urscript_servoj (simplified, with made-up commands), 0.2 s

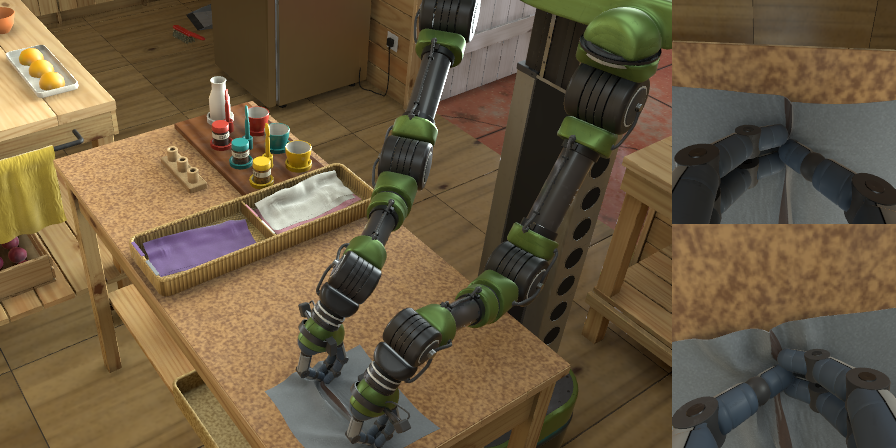R joints -36 51 40 -26 -63 -133, 675 166 14, -4 0 -100, -100 7 4, 0, tips 0 -3 140, 12 4 143, -12 6 144. L joints 12 29 80 10 -72 165, 682 336 14, -4 0 -100, 100 -5 -4, 0, tips 0 5 141, 12 -6 143, -12 -6 144. Torso joints 536. Base. Camera 1273 999 1183, -47 -63 -61, -82 57 3
right: servoj([-0.6333, 0.8956, 0.6914, -0.4608, -1.0964, -2.3297])
right: rq_move(255)
right: set_thumb([0.000, -0.003, 0.140])
right: set_index([0.012, 0.004, 0.143])
right: set_middle([-0.012, 0.006, 0.144])
left: servoj([0.2167, 0.5043, 1.3901, 0.1735, -1.2559, 2.8766])
left: rq_move(255)
left: set_thumb([0.000, 0.005, 0.141])
left: set_index([0.012, -0.006, 0.143])
left: set_middle([-0.012, -0.006, 0.144])
set_torso([0.536])
set_base([0.000, 0.000, 0.0000])

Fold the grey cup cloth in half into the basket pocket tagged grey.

right: servoj([-0.6331, 0.8987, 0.6788, -0.4632, -1.0902, -2.3261])
right: set_thumb([0.000, 0.006, 0.135])
right: set_index([0.012, -0.004, 0.139])
right: set_middle([-0.012, -0.003, 0.140])
left: servoj([0.2167, 0.5039, 1.3818, 0.1728, -1.2489, 2.8753])
left: set_thumb([0.000, -0.005, 0.136])
left: set_index([0.012, 0.003, 0.140])
left: set_middle([-0.012, 0.003, 0.140])
